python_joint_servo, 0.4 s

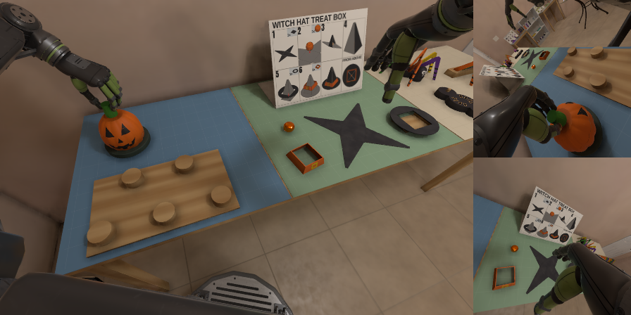R joints 86 44 -49 104 -116 106 -133, 511 -216 296, 0 0 -100, 100 0 0, 96, tips 15 -12 123, 21 106 124, 4 106 125, -13 107 122, -28 104 102. L joints 96 55 -92 41 128 -99 -96, 510 451 156, 0 -1 -100, -6 100 -1, 23, tips 15 -27 124, 21 -66 125, 4 -63 125, -12 -60 122, -27 -62 110. Torso joints 336. Base. Camera 97 13 517, 61 9 -79, 15 -99 0
right.servo_j([1.502, 0.761, -0.850, 1.824, -2.023, 1.847, -2.328])
right.gripper.move(0.096)
right.move_thumb(0.015, -0.012, 0.123)
right.move_index(0.021, 0.106, 0.124)
right.move_middle(0.004, 0.106, 0.125)
right.move_ring(-0.013, 0.107, 0.122)
right.move_little(-0.028, 0.104, 0.102)
left.servo_j([1.667, 0.962, -1.610, 0.721, 2.232, -1.731, -1.676])
left.gripper.move(0.023)
left.move_thumb(0.015, -0.027, 0.124)
left.move_index(0.021, -0.066, 0.125)
left.move_middle(0.004, -0.063, 0.125)
left.move_ring(-0.012, -0.060, 0.122)
left.move_little(-0.027, -0.062, 0.110)
torso.move(0.336)
base.move(0.000, 0.000, 0.000)

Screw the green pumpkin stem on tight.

right.servo_j([1.505, 0.758, -0.849, 1.821, -2.022, 1.850, -2.329])
left.servo_j([1.720, 1.106, -1.678, 0.967, 2.241, -1.486, -1.361])
left.gripper.move(0.029)
left.move_thumb(0.015, -0.022, 0.124)
left.move_index(0.021, -0.070, 0.125)
left.move_middle(0.004, -0.067, 0.125)
left.move_ring(-0.012, -0.064, 0.122)
left.move_little(-0.027, -0.066, 0.110)
torso.move(0.334)
